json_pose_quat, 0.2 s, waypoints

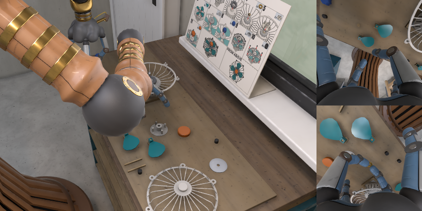R 509 -109 75, 0 0 -100, 2 100 0, 11, tips 0 -14 163, 123 0 174, 0 16 164, -123 0 174. L 443 188 139, 0 0 -100, 95 -32 0, 30, tips 0 25 179, 146 0 157, 0 -25 179, -146 0 157. Base. Camera 230 -881 819, 33 68 -65, 90 -43 0
{"right": {"position": [0.509, -0.109, 0.075], "rotation": [0.001, 0.011, 1.000, 0.001], "gripper": 0.011, "thumb": [0.000, -0.014, 0.163], "index": [0.123, 0.000, 0.174], "middle": [0.000, 0.016, 0.164], "ring": [-0.123, 0.000, 0.174]}, "left": {"position": [0.443, 0.188, 0.139], "rotation": [0.000, -0.812, -0.584, 0.001], "gripper": 0.030, "thumb": [0.000, 0.025, 0.179], "index": [0.146, 0.000, 0.157], "middle": [0.000, -0.025, 0.179], "ring": [-0.146, 0.000, 0.157]}, "base": [0.000, 0.000, 0.000]}

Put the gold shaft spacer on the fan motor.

{"right": {"position": [0.534, -0.077, 0.116], "rotation": [0.001, 0.039, 0.999, 0.001], "gripper": 0.000, "thumb": [0.000, -0.010, 0.160], "index": [0.122, 0.000, 0.174], "middle": [0.000, 0.009, 0.159], "ring": [-0.122, 0.000, 0.174]}, "left": {"thumb": [0.000, 0.025, 0.178], "index": [0.147, 0.000, 0.157], "ring": [-0.146, 0.000, 0.158]}}
